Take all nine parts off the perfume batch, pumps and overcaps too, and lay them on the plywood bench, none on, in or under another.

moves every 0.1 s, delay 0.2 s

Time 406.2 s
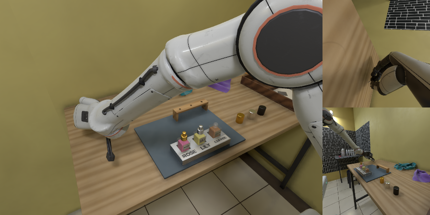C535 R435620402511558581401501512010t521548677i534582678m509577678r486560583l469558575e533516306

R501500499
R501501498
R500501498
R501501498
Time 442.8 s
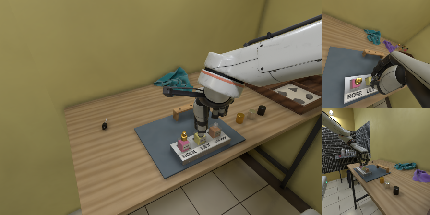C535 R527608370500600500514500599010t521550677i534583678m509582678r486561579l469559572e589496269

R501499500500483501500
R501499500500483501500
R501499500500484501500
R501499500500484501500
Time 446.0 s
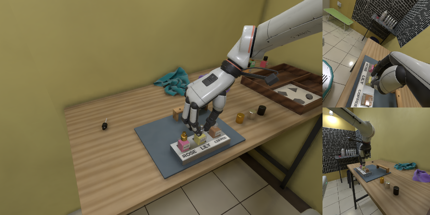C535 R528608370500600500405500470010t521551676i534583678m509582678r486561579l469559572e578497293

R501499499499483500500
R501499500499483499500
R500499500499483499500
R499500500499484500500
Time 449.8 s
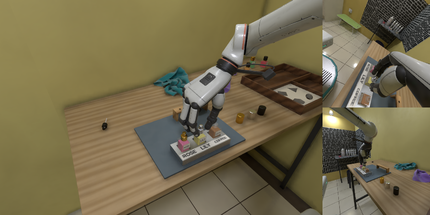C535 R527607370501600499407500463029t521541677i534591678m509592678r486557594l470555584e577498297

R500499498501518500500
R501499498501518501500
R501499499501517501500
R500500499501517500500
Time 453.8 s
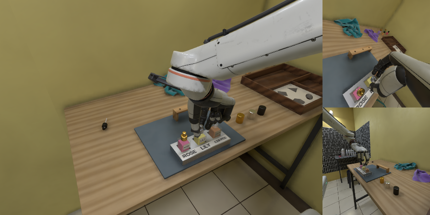C535 R527607370499600501565500576029t521541677i534591678m509592678r486557594l470555584e579495280

R501500501499517500500
R501500500499518500500
R501501500499518500500
R500501500500517500500
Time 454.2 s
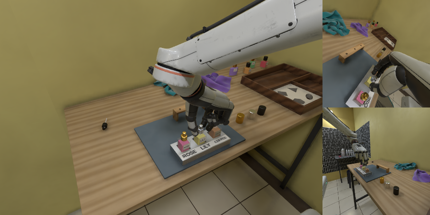C535 R527607370499600501582500557029t521541677i534591678m509592678r486557594l470555584e572496285

R500500500500517500500
R501499500499518500500
R501499500499517500500
R501500500500517500500
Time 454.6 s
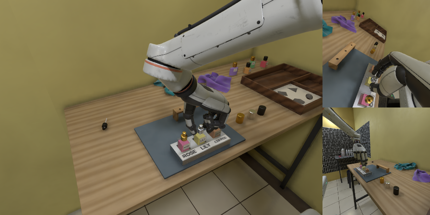C535 R527607370499600501596500529029t521541677i534591678m509592678r486557594l470555584e565498293

R500500500500517500500
R500500500499517500500
R501499500499517500500
R502499500500518500500
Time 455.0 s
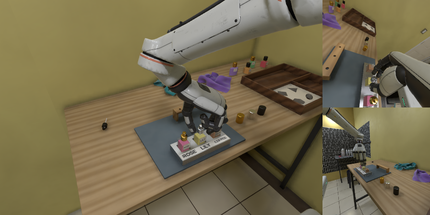C535 R527607370500600501600500506029t521541677i534591678m509592678r486557594l470555584e561500297

R501500500500518500500
R501500500500517500500
R501500500500517501500
R501500500500517501500
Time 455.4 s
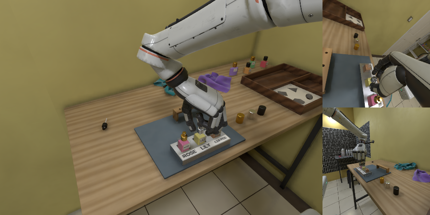C535 R527607370500600501598500478029t521541677i534591678m509592678r486557594l470555584e558502302

R502500500499517500500
R501500499499517500500
R501499500500516500500
R501499500500513501500
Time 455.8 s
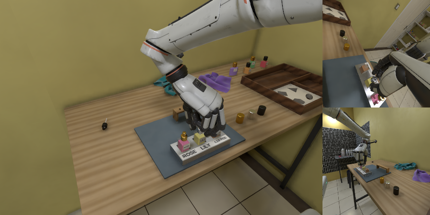C535 R527608370500600501588500453029t521541677i534591678m509592678r486557594l470555584e556504307

R502500500500508501500
hold
R501498499500501500500
hold
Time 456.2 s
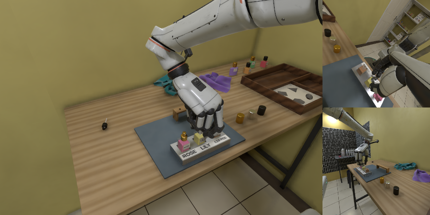C535 R527608371500600501578500437029t521541677i534591678m509592678r486557594l470555584e556506310

hold
Rt500505500i500496500m500496500
Ri500495500m500495500
Rt500505500i500495500m500495500
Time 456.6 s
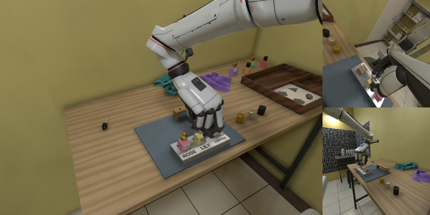C535 R527607371500600501577500436029t521541677i534591678m509592678r486557594l470555584e556506310

Rt500504500i500495500m500495500
Rt500499500i500495500m500495500
Rt500499500i500495500m500495500
Ri500495500m500495500
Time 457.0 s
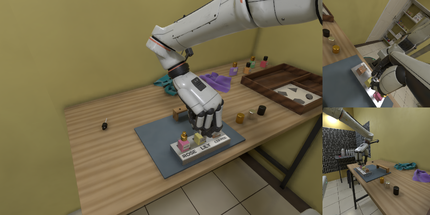C535 R527607371500600501577500436016t521547677i534584678m509585678r486557594l470555584e556506310

Ri500495500m500495500
Ri500494500m500500499
Rt501507498i499498499m500498498
R500500500t501514497i499497498m499495498r500500496l500501497
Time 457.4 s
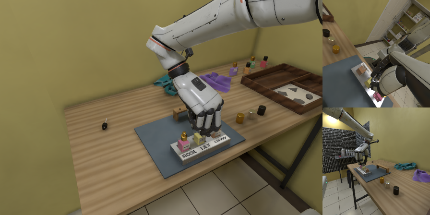C535 R527607371500600501577500436014t521544677i534579679m509580679r486557594l470555584e556506310

Rt502515496i498496497m499494498l501501496
Rt501512497r500500496
Rr500500496l501501497
Ri499494498r500500496l501501497
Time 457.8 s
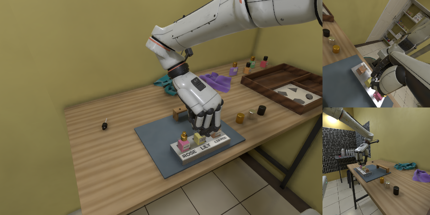C535 R527608371500600501577500436011t521547676i534580678m509580678r486557590l470556581e556506311

Rr500501496l500501497
Rr499501496l500501497
R501499499500498500500
R501499499500495500500r500501496l500501497
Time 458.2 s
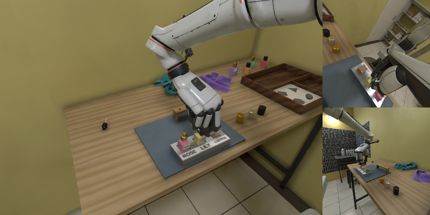C535 R527608371500600501577500436011t521547677i534579678m509580678r486558585l470558577e556506311

R501499499500491500500
R501499499500486500500r500501497l500501497
R501499500500483500500t500512497r499502498
R501499499500483500500t500513496i498493498m500494497
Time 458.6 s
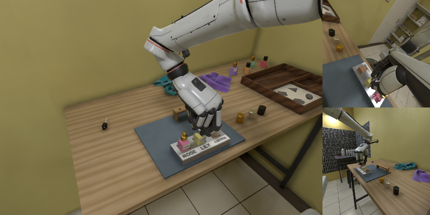C535 R527607371500600500583500445011t521547677i534579678m508580678r486559581l469559574e556505309

R501499499501482500500t500515496i498492498m500493497r499502499
R501499499501482500500t500516495i498492497
R500499499500482500500
R501499499500482500500
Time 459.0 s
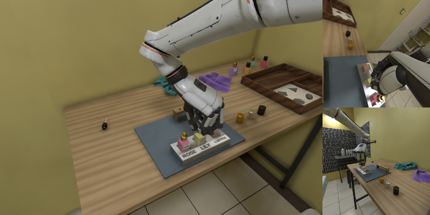C535 R527608371500600501595500469011t522548677i533579678m509580678r485560579l469560572e557503305

R501499499500482500500
R501499499501482500500
R501499499501482500500
R501499499500483500500
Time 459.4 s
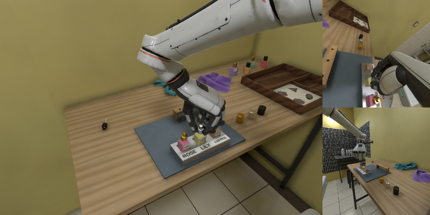C535 R527607371500600500600500497010t522548676i533579678m509580678r485561579l469560572e560501300

R501499499500483500500
R501499499501482500500
R501499499501482500500t499515495
R501499500500483500500
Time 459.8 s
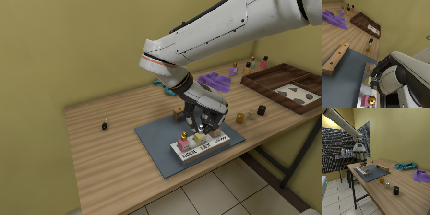C535 R527607370500600500597500524010t522548676i533579678m509580678r485561579l469560572e564499294

R501499500500483500500
R501499499501482500500
R501499499501482500500
R501499499500482500500
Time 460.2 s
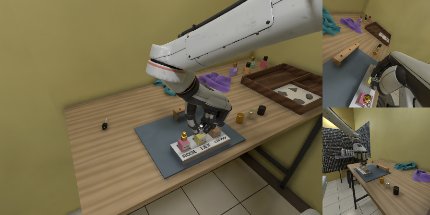C535 R527607370500600500587500549010t521548676i533579678m509580678r485561579l469560572e569497289

R501499500500483501500
R501499500501483501500
R501499499501482500500
R501499499500482500500
